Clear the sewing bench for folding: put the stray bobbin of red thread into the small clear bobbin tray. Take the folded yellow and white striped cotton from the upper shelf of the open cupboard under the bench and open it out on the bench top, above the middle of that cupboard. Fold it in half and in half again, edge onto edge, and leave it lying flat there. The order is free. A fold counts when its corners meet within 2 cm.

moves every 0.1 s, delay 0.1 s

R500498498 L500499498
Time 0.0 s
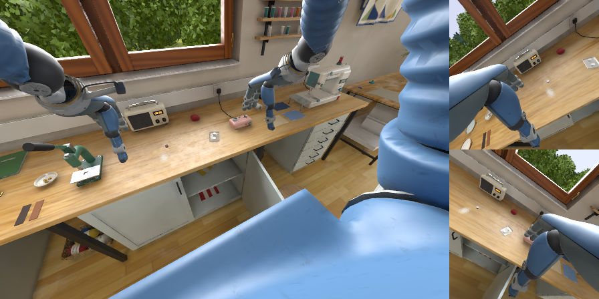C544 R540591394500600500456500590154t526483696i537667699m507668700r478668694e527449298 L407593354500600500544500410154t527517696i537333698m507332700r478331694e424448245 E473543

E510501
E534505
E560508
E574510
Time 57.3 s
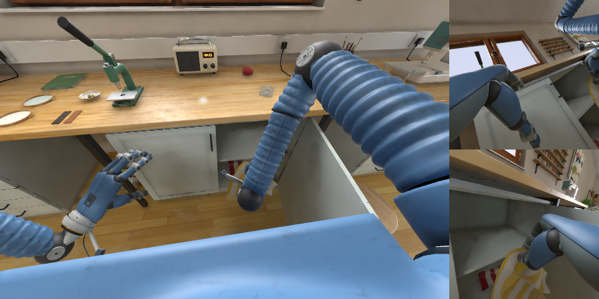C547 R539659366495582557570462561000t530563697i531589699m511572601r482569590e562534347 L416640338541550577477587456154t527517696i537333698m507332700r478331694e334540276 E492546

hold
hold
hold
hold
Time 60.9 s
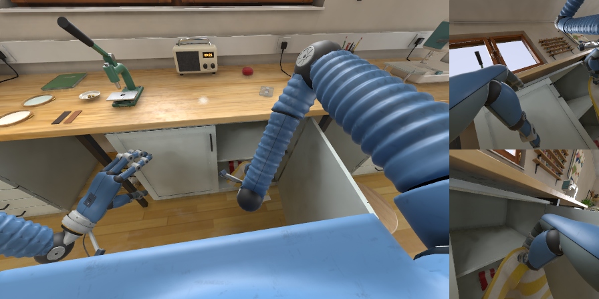C547 R539659366495582557570462561000t530563697i531589699m511572601r482569590e562534347 L416640338541550577477587456154t527517696i537333698m507332700r478331694e334540276 E492546

hold
hold
hold
hold
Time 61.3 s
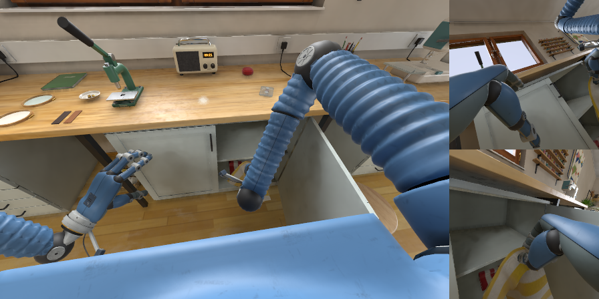C547 R539659366495582557570462561000t530563697i531589699m511572601r482569590e562534347 L416640338541550577477587456154t527517696i537333698m507332700r478331694e334540276 E492546

hold
hold
hold
hold
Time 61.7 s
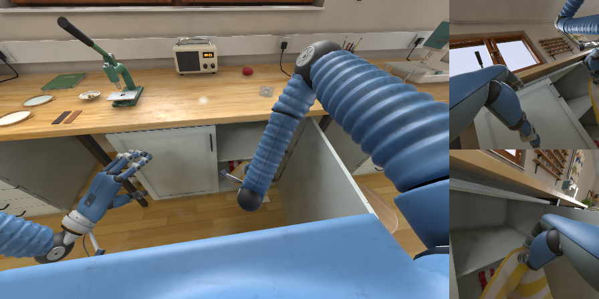C547 R539659366495582557570462561000t530563697i531589699m511572601r482569590e562534347 L416640338541550577477587456154t527517696i537333698m507332700r478331694e334540276 E492546

hold
hold
hold
hold
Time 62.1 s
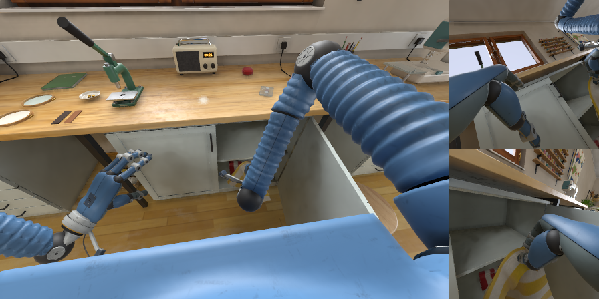C547 R539659366495582557570462561000t530563697i531589699m511572601r482569590e562534347 L416640338541550577477587456154t527517696i537333698m507332700r478331694e334540276 E492546

hold
hold
hold
hold
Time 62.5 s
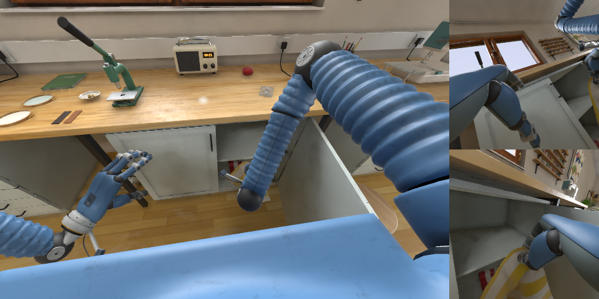C547 R539659366495582557570462561000t530563697i531589699m511572601r482569590e562534347 L416640338541550577477587456154t527517696i537333698m507332700r478331694e334540276 E492546

hold
hold
hold
hold
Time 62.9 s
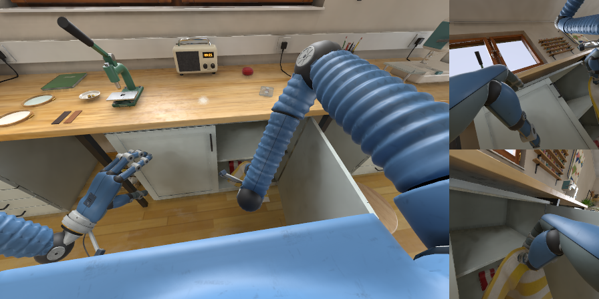C547 R539659366495582557570462561000t530563697i531589699m511572601r482569590e562534347 L416640338541550577477587456154t527517696i537333698m507332700r478331694e334540276 E492546

hold
R500496499e499499500 L501495499e501498501
R500491499e499494500 L501491499e501493501
R500485499e499488500 L501484499e502487502
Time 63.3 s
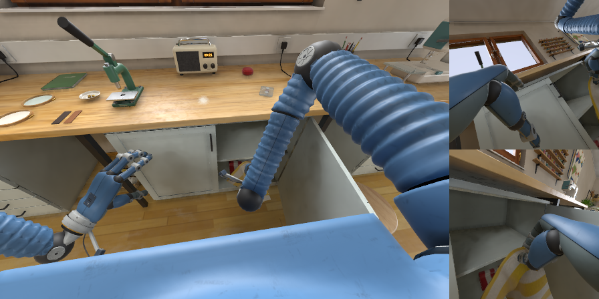C547 R539660366495582557570462561000t530563697i531589699m511572601r482569590e562534347 L416640338541550577477587456154t527517696i537333698m507332700r478331694e334540276 E492546

R501479499e500481500 L501479499e501481502
R501473499e500474500 L501472500e501474502
R501467500e501468500 L501466500e501469501
R501462500e501463500 L500461500e500463500
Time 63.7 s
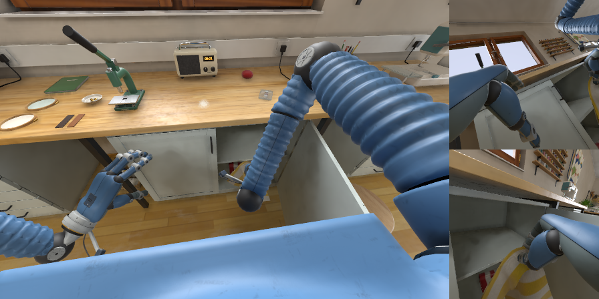C547 R539660366495582557570462561000t530563697i531589699m511572601r482569590e562535347 L416640338541550577477587456154t527517696i537333698m507332700r478331694e334541276 E492546

R501462500e501464500 L500461499e500464500
R501464499e500466500 L501464499e501467501
R501466499e500468500 L501466499e501469501
R501467500e500469500 L501467500e501470502
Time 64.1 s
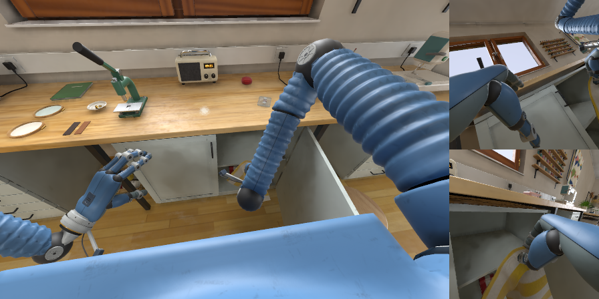C547 R539658366495582557570462561000t530563697i531589699m511572601r482569590e563533347 L416639338541550577477587456154t527517696i537333698m507332700r478331694e333539276 E492546

R501467500e500470500 L501467500e501470502
R501468500e499470500 L501467500e501471502
R500467499e499469500 L501466499e501470502
R500467499e499469500 L501467499e501470502
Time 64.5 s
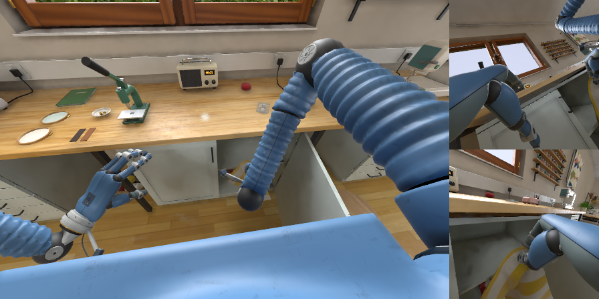C547 R539658366495582557570462561000t530563697i531589699m511572601r482569590e563533347 L416639338541550577477587456154t527517696i537333698m507332700r478331694e333539275 E492546

R500468499e499470500 L501468499e501471502
R501468499e499470500 L501468499e501471502
R501468499e499470500 L501468499e501471502
R501467499e500469500 L501467499e501469502
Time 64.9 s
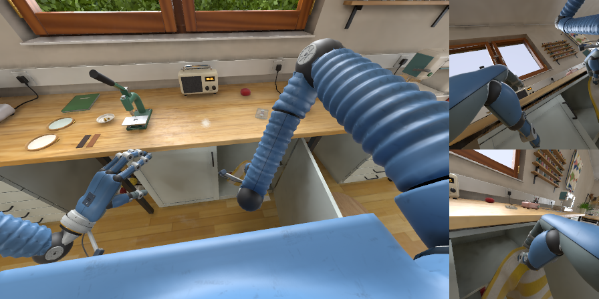C547 R539658366495582556570462561000t530563697i531589699m511572601r482569590e563533347 L416639338541550577477587456154t527517696i537333698m507332700r478331694e333539275 E492546

R501467499e500469500 L501467499e501470502
R501467500e500469500 L501467500e501469502
R501469500e499471500 L501468500e501471502
R501473500e498474500 L501472500e502475503
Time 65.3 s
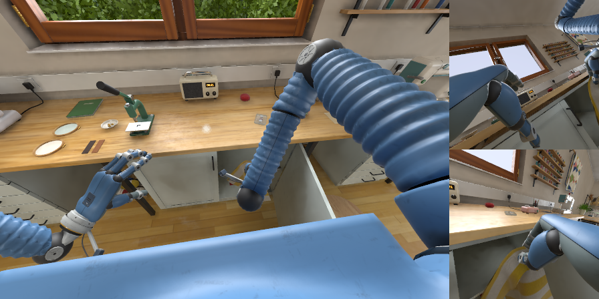C547 R539658365495582556570462561000t530563697i531589699m511572601r482569590e563533347 L416639338541550577477587456154t527517696i537333698m507332700r478331694e334539275 E492546

R501479499e498480500 L501478499e502480504
R501485499 L501485499
hold
R501495499501500500500
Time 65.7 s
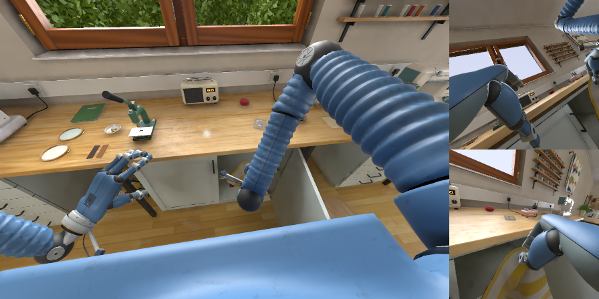C547 R539659366495582556570462561000t530563697i531589699m511572601r482569590e562535347 L416640338541550577477587456154t527517696i537333698m507332700r478331694e334540276 E492546

R501497499
hold
hold
hold
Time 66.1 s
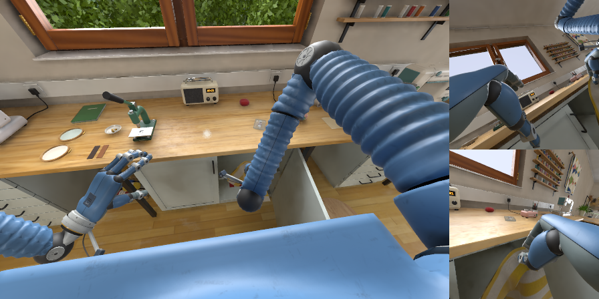C547 R539659366495582557570462561000t530563697i531589699m511572601r482569590e562534347 L416640338541550577477587456154t527517696i537333698m507332700r478331694e334540276 E492546

R493493504498498498500e488482497
R485486509497496496500e474468492
R473474515495493493500e472450488
R464465518493490491500e479441485
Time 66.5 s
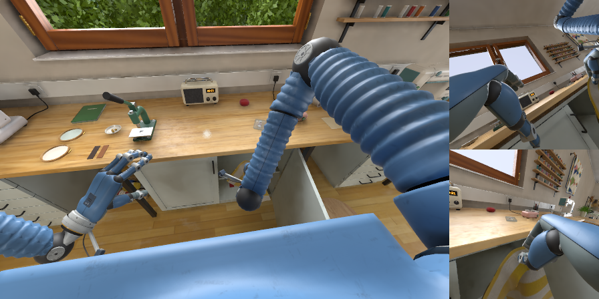C547 R537658367495583556568462562000t530563697i531589699m511572601r482569590e559531346 L416640338541550577477587456154t527517696i537333698m507332700r478331694e334540276 E492546

R459457519493487490500e486436482
R458454519493485490500
R459452518494483491500
R460451518496482492500
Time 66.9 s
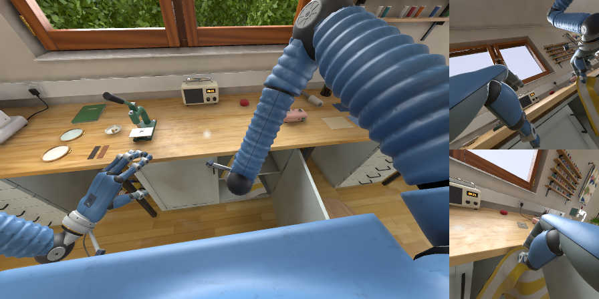C547 R526647373498587549556460573000t531563697i531589699m511572601r482569590e553513341 L416640338541550577477587456154t527517696i537333698m507332700r478331694e334541276 E492546

R461450518497480494500
R462450520499479495500
R464451522501478496500
R465453524502476497500
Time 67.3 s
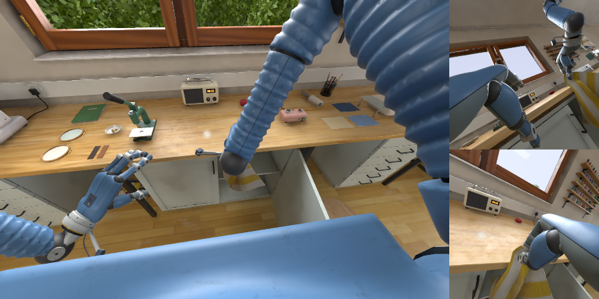C547 R513633379496590544536460584000t530563697i531589699m511572601r482569590e554493333 L416640338541550577477587456154t527517696i537333698m507332700r478331694e334540276 E492546

R468455526503476498500
R471458527504475499500
R474461527505475500500e535481491 L501498499
R478465527506475501500
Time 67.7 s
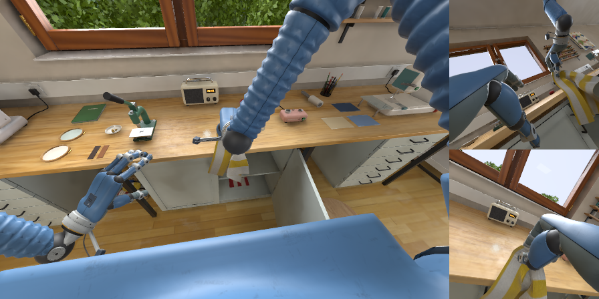C547 R501619387489589543511458590000t530563697i531589699m511572601r482569590e560480326 L416640338541550577477587456154t527517696i537333698m507332700r478331694e334540276 E492546

R481468526506476501500
R483469525506476501500
R486471523507476501500
R488471520507476501500
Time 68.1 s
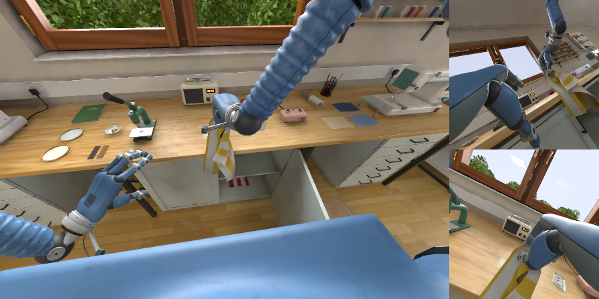C547 R493609396478587543486453587000t530563697i531589699m511572601r482569590e571475323 L416640338541550577477587456154t527517696i537333698m507332700r478331694e334540276 E492546

R491473516508476500500
R493473513508477499500
R495473508509477498500
R496474506509479497500
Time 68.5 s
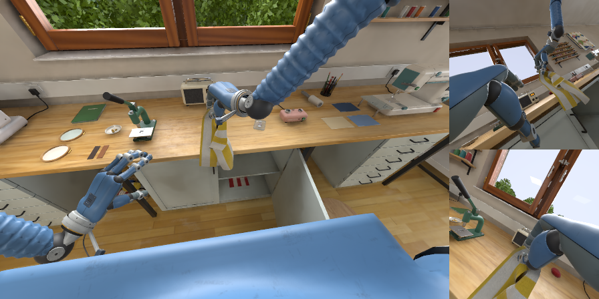C547 R488600402468585542463448577000t531563697i531589699m511572601r482569590e584475322 L416640338541550577477587456154t527517696i537333698m507332700r478331694e334540276 E492546

R496482512508483497500
R494492521506489498500
R492502532503494500500
R490509538
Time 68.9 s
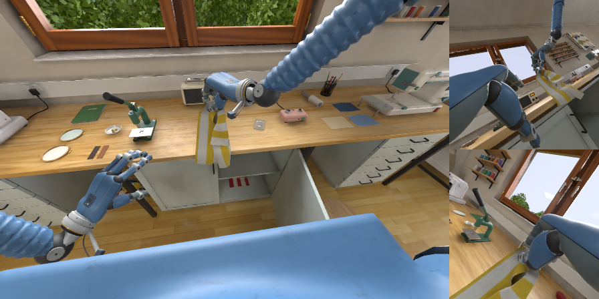C547 R485593405463583543446444563000t531563697i531589699m511572601r482569590e594477322 L416640338541550577477587456154t527517696i537333698m507332700r478331694e334540276 E492546

R489512542
R489513542501500502500
R491511537
R494509529
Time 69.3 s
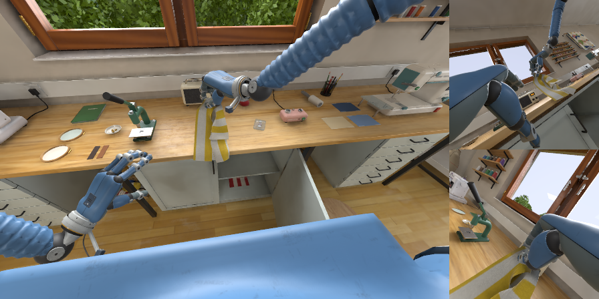C547 R481597418462583542444444561000t531563697i531589699m511572601r482569590e593485328 L416640338541550577477587456154t527517696i537333698m507332700r478331694e334540276 E492546

R497505518
hold
hold
hold
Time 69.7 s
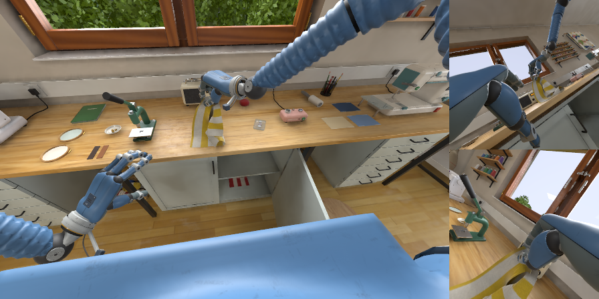C547 R479599425462582542445443561000t531563697i531589699m511572601r482569590e591490331 L416640338541550577477587456154t527517696i537333698m507332700r478331694e334540275 E492546

hold
hold
R501499499
hold
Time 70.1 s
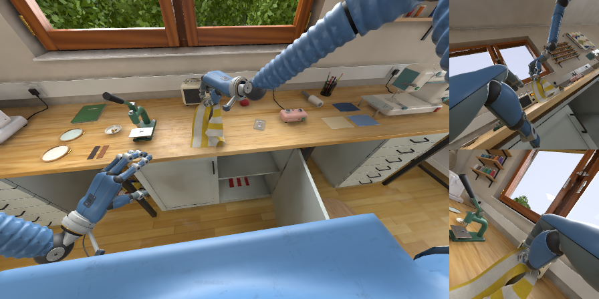C547 R479599426461582543445442561000t531563697i531589699m511572601r482569590e591491331 L416640338541550577477587456154t527517696i537333698m507332700r478331694e334540275 E492546

hold
hold
hold
hold
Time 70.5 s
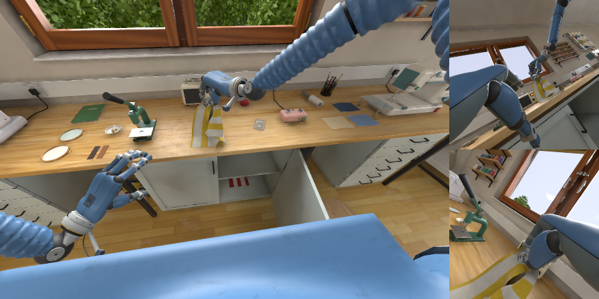C547 R479599426461582543445442561000t531563697i531589699m511572601r482569590e591491331 L416640338541550577477587456154t527517696i537333698m507332700r478331694e334540275 E492546

hold
Li499500500m500508500r500501500
Li495500500m500545493r500528501
Li492500499m501582463r500575483
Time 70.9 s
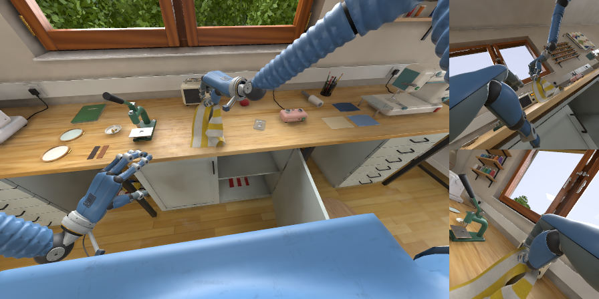C547 R479599426461582543445442561000t531563697i531589699m511572601r482569590e591491331 L416640338541550577477587456154t527517696i537333698m507334700r478332694e334540275 E492546

Li492500499m503577434r503596437
Lm504543434r504563422
Lm502513462r503523443
Li499500500m501503486r501503480
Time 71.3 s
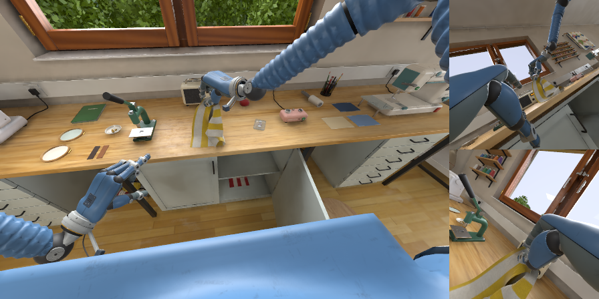C547 R479599426461582543445442561000t531563697i531589699m511572601r482569590e591491331 L416640338541550577477587456112t527518696i528333697m510427634r481434633e334540275 E492546

Lr500501490
Lr500499493
Lt500498500i500507502
L507498500499499499500t500490502i500518503
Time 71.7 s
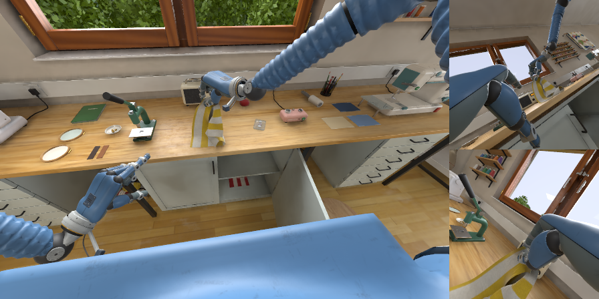C547 R479599426461582543445442561000t531563697i531589699m511572601r482569590e591491331 L416640338541550577477587456111t527518696i527333697m511430620r481436608e334540275 E492546

L514497502499497498500t500485502i500518502
L527496505497495496500i500512500
L537496507496492495500t500493500i500509499
L545495509496491494500i500510500
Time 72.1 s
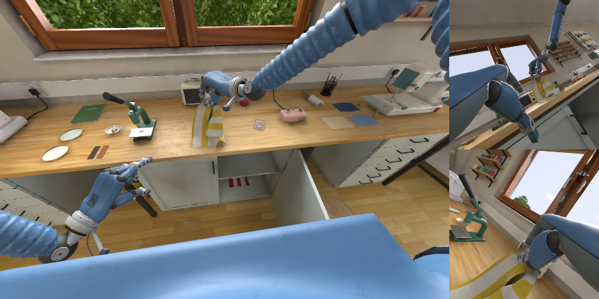C547 R480599426461582543445442561000t531563697i531589699m511572601r482569590e591491331 L419640339540550577480587454088t526505698i527353700m511430620r482436606e335542277 E492546

L549495510495490493500i500512500
L551495511496490492500t500496498i500512500
L551496512496490492500t500489500i500511500
L551496513496490492500t500488500i500512500
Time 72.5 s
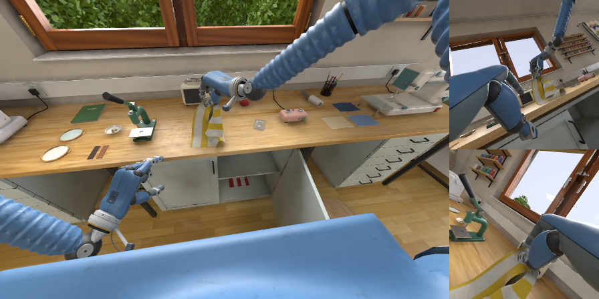C547 R479599426461582543445442561000t531563697i531589699m511572601r482569590e591491331 L433639342535552578492585448076t527500698i527368700m511430620r482436606e339551284 E492546

L550496514496490492500t500488500i500512500
L550496514496491492500t500489500i500512500
L550497515497491491500t500489500i501512500e537542526
L550497517497490491500t500489500i501512500e532548517
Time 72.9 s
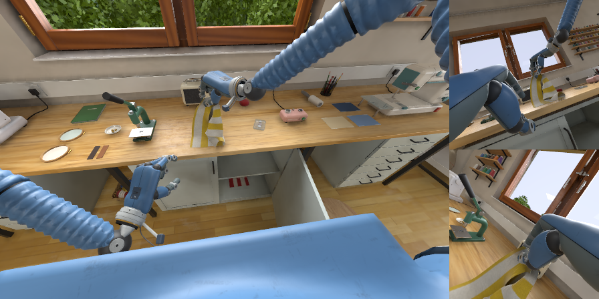C547 R479599426461582543445442561000t531563697i531589699m511572601r482569590e590491331 L449638347530553579505582443052t527484698i527383700m511430620r482436606e350563294 E492546

L549497518498490491500t500489500i501512500e532554510
L548497519498490491500t500488500i501506500e531559503
L547498520498490490500t500487500i500504500e532562498
L546498522499489489500t500486500e534566493
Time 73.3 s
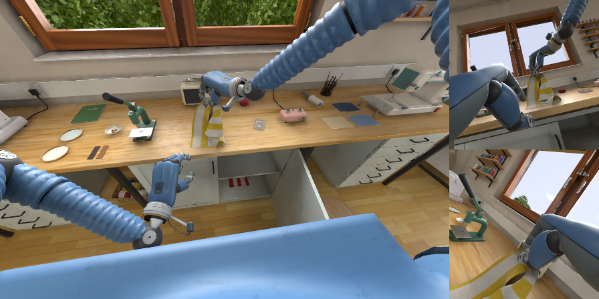C547 R479600426461582543445442561000t531563697i531589699m511572601r482569590e590491331 L464638352526553581520579442031t527470698i528397700m511430620r482436606e360580299 E492546

L544498525499489489500t500487500e539563493
L543499527500489488500t500499500i500502500m500500499e544560493
L542499529500488488500t500493498i501510497m500500497r500500497e547559491
L539501531501487487500t500496500i500499500m499500500r500500501e551559487
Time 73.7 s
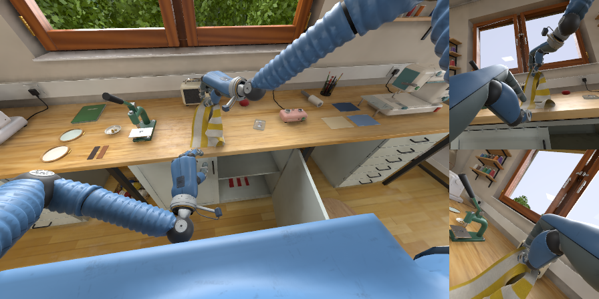C547 R479600426461582543445442561000t531563697i531589699m511572601r482569590e590491331 L478638360521553582536574443016t527456698i528399700m511430620r482436606e372600297 E492546

L535501534501487486500t501492499i501505499m500500499r500500499e554554487
L529502538502486486500t501487497i502511497m500500495r500499496e555550485
L523503541502486486500t499501501i499496501m500500501r500500501e555539490
L516503539502487487500e548527495
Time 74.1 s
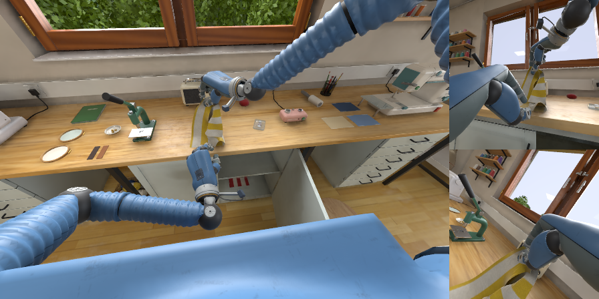C547 R479600426461582543445442561000t531563697i531589699m511572601r482569590e590491331 L489639371516551585554567449003t528447696i530408698m511430617r482435604e389618294 E492546

L510502533503489489500m500500503
L504501522502493492500t500502500m500500501
L501500511i500499500
hold
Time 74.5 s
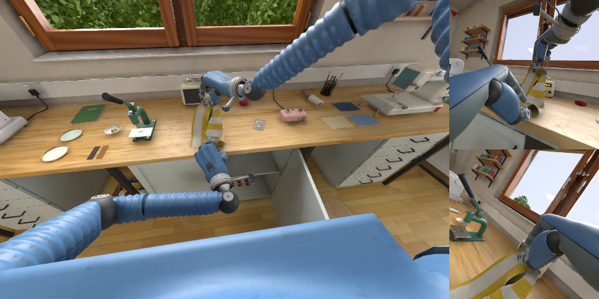C547 R479600426461582543445442561000t531563697i531589699m511572601r482569590e589491331 L493640382511548587568560459012t526452698i528399700m511430620r482436607e403625292 E492546

L499498501
hold
hold
hold
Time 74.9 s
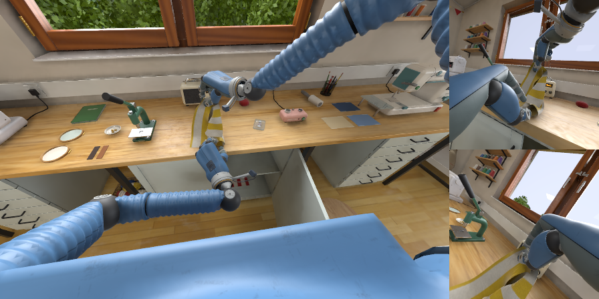C547 R479599426461582543445442561000t531563697i531589699m511572601r482569590e590491331 L494640384511547587570559460012t526452698i529399700m511430620r482436607e404625292 E492546

hold
L499498499
L498498499
hold
L498498499
hold
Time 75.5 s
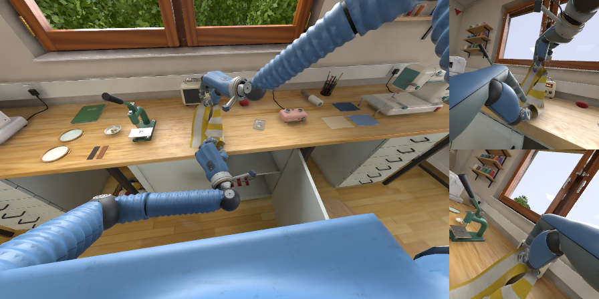C547 R479600426461582543445442561000t531563697i531589699m511572601r482569590e590491331 L493640384511547588570559460012t526452698i529399700m511430620r482436607e403625292 E492546

hold
L499499503
L499500507
L498501513
L497501518
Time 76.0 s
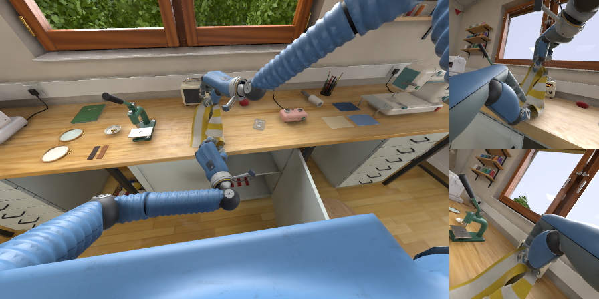C547 R479600426461582543445442561000t531563697i531589699m511572601r482569590e590491331 L493640385511547588570559460012t526452698i529399700m511430620r482436607e403624293 E492546

L497500519
L496499519
L497499518500500500500e502497503
L496498517
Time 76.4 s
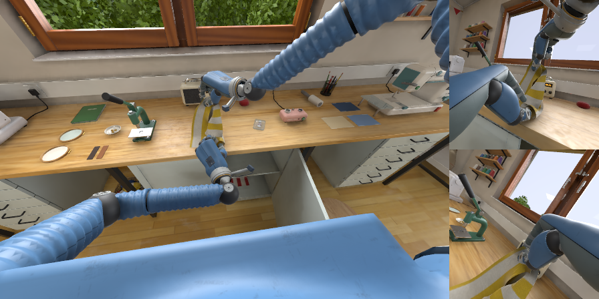C547 R479600426461582543445442561000t531563697i531589699m511572601r482569590e590491331 L492641391511547588570559460012t526452698i529399700m511430620r482436607e404623294 E492546

L497498515
L497498511
L498498507
hold
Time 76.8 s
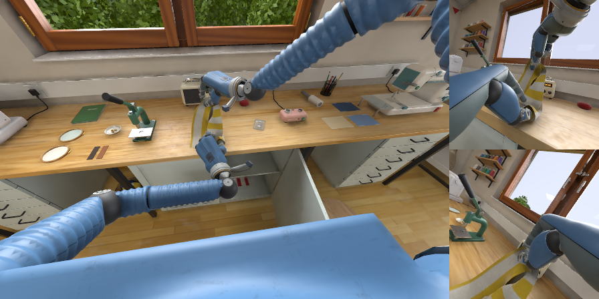C547 R479600426461582543445442561000t531563697i531589699m511572601r482569590e590491331 L492641396511547588570559460012t526452698i529399700m511430620r482436607e404622295 E492546

hold
hold
hold
hold
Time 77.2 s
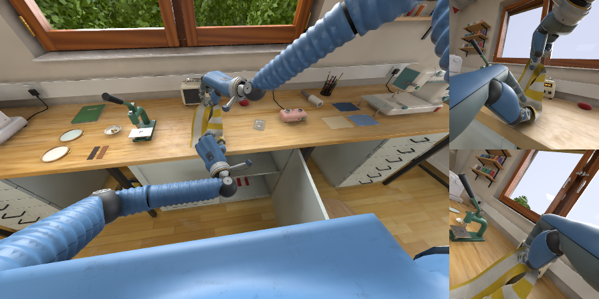C547 R479600426461582543445442561000t531563697i531589699m511572601r482569590e590491331 L491641397511547588570559460012t526452698i529399700m511430620r482436607e404622295 E492546

hold
hold
Lt500498500i500503500
Lt500495500i500505500
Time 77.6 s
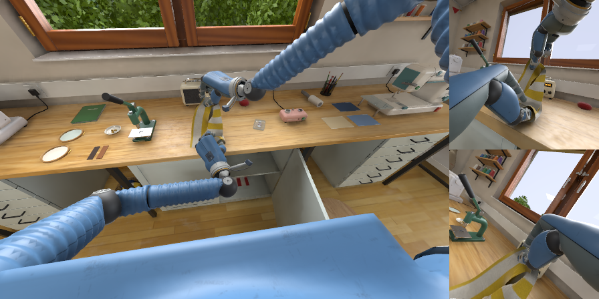C547 R479600426461582543445442561000t531563697i531589699m511572601r482569590e590491331 L492641397511547588570559460012t526452698i529399700m511430620r482436607e404622295 E492546

Li500505500
Lt500496500i501506500
Lt500496500i501506500
Lt500496500i501506500
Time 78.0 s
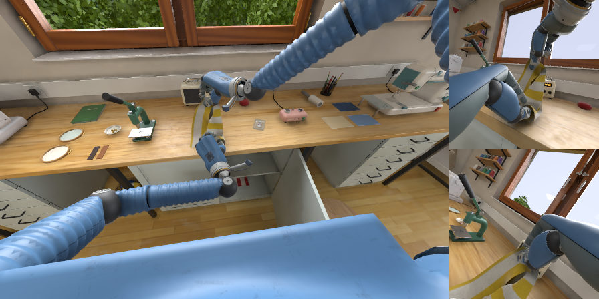C547 R479600426461582543445442561000t531563697i531589699m511572601r482569590e590491331 L492641397511547588570559460004t527447698i529405700m511430620r482436607e404622295 E492546

Lt500496500i501506500
Lt500496500i501506500
Lt500496500i501506500
Lt500496500i501506499
